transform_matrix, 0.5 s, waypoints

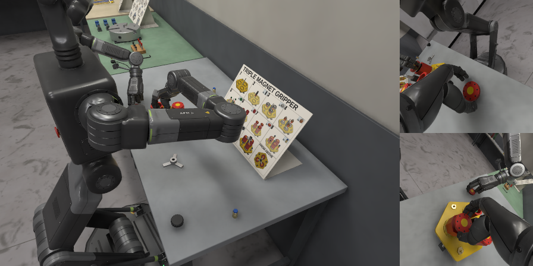R 295 106 934, 0 0 -100, -26 96 0, 48, tips 15 14 124, 24 77 125, 6 77 125, -11 43 56, -22 42 51. L 251 356 850, 0 0 -100, 54 84 0, 69, tips 15 -5 124, 24 -89 126, 6 -89 126, -10 -40 66, -21 -39 59. Base. Camera -58 -759 1597, 41 65 -65, 85 -53 0
right matrix: -0.964 -0.264 0.001 0.295 -0.264 0.964 -0.002 0.106 0.000 -0.003 -1.000 0.934; gripper: 0.048; thumb: 0.015 0.014 0.124; index: 0.024 0.077 0.125; middle: 0.006 0.077 0.125; ring: -0.011 0.043 0.056; little: -0.022 0.042 0.051
left matrix: -0.842 0.540 -0.001 0.251 0.540 0.842 0.005 0.356 0.004 0.003 -1.000 0.850; gripper: 0.069; thumb: 0.015 -0.005 0.124; index: 0.024 -0.089 0.126; middle: 0.006 -0.089 0.126; ring: -0.010 -0.040 0.066; little: -0.021 -0.039 0.059
base: 0.000 0.000 0.000

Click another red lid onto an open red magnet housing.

right matrix: -0.964 -0.264 0.002 0.295 -0.264 0.964 -0.002 0.106 -0.001 -0.003 -1.000 0.927; gripper: 0.033; thumb: 0.017 0.037 0.120; index: 0.023 0.065 0.123; middle: 0.006 0.067 0.123; ring: -0.010 0.042 0.056; little: -0.021 0.041 0.052
left matrix: -0.842 0.540 0.000 0.252 0.540 0.842 0.006 0.357 0.003 0.005 -1.000 0.840; middle: 0.006 -0.089 0.125; little: -0.021 -0.039 0.060
